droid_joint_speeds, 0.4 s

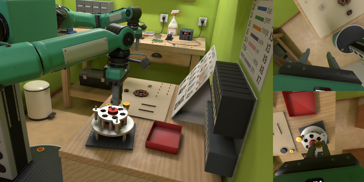R joints 86 47 -80 104 -91 97 -124, 580 -233 170, 0 0 -100, 0 -100 0, 23. L joints 53 75 -41 117 88 -106 -7, 470 429 184, 0 0 -100, -70 -71 0, 60. Torso joints 593. Camera 766 -878 503, -17 90 -41, 98 21 6

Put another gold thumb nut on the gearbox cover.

[-0.09, 0.08, -0.05, -0.04, -0.08, -0.11, -0.13, 0.83, 0.00, 0.00, 0.01, 0.00, 0.00, -0.01, 0.00, 0.45, -0.004]
